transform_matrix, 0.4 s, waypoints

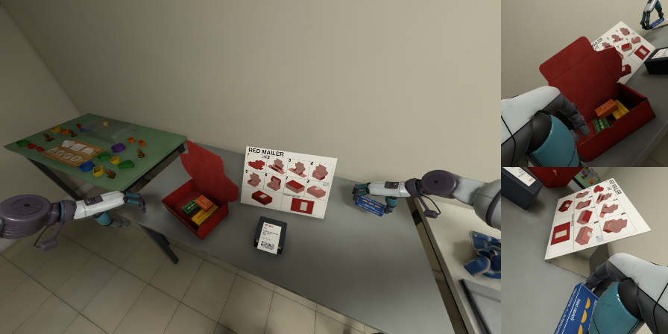R 595 -530 907, 16 -13 -98, 61 79 0, 100, tips 22 -5 153, 30 115 155, 6 116 154. L 496 438 965, 19 -16 -97, -74 63 -25, 42, tips 21 -27 153, 30 -90 155, 6 -89 154. Base. Head 0 42. Camera 155 0 1518, 74 0 -67, 0 -100 0
right matrix: -0.773 0.613 0.163 0.595 0.598 0.790 -0.132 -0.530 -0.209 -0.005 -0.978 0.907; gripper: 0.100; thumb: 0.022 -0.005 0.153; index: 0.030 0.115 0.155; middle: 0.006 0.116 0.154
left matrix: -0.646 -0.738 0.194 0.496 -0.763 0.625 -0.165 0.438 0.000 -0.255 -0.967 0.965; gripper: 0.042; thumb: 0.021 -0.027 0.153; index: 0.030 -0.090 0.155; middle: 0.006 -0.089 0.154
base: 0.000 0.000 0.000
head: -0.002 0.735

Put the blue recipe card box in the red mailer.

right matrix: -0.735 0.661 0.148 0.518 0.647 0.750 -0.138 -0.472 -0.202 -0.005 -0.979 0.917; gripper: 0.085; thumb: 0.022 0.010 0.155; index: 0.030 0.106 0.156; middle: 0.006 0.110 0.154
left matrix: -0.648 -0.737 0.192 0.496 -0.762 0.627 -0.163 0.438 0.000 -0.252 -0.968 0.965; index: 0.030 -0.089 0.155
